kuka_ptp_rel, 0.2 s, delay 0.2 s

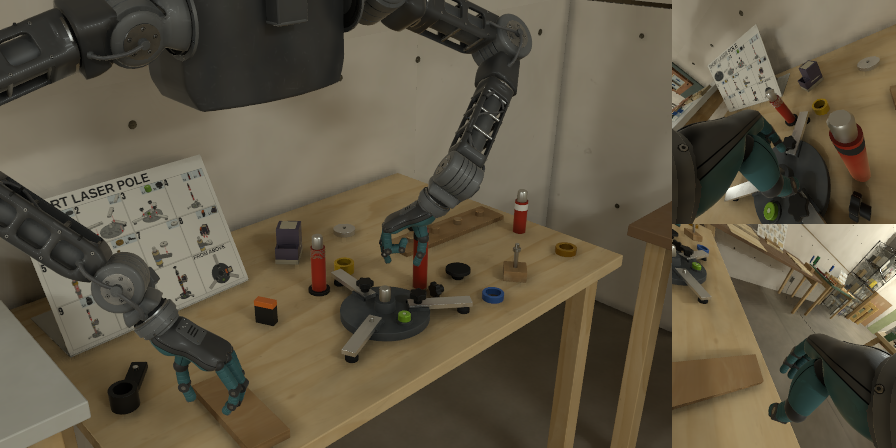R joints -20 82 -35 121 30 -14 22, 299 -308 122, 0 0 -100, 75 67 0, 48, tips 15 15 124, 21 78 126, 4 78 125, -12 79 121. L joints 30 68 -86 122 82 -59 -97, 159 219 111, -1 0 -100, 79 61 0, 27, tips 15 -17 124, 15 -76 125, 6 -44 74, -10 -40 66. Torso joints 449. Base. Camera 1099 -698 805, -71 56 -42, 63 78 -2

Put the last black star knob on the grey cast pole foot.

R: PTP_REL {A1 0.04, A2 -0.04, A3 -0.02, A4 0.00, A5 0.03, A6 -0.03, A7 -0.05}
R: GRIP(47.9)
L: PTP_REL {A1 -1.41, A2 2.87, A3 1.12, A4 -1.25, A5 3.89, A6 5.01, A7 0.74}
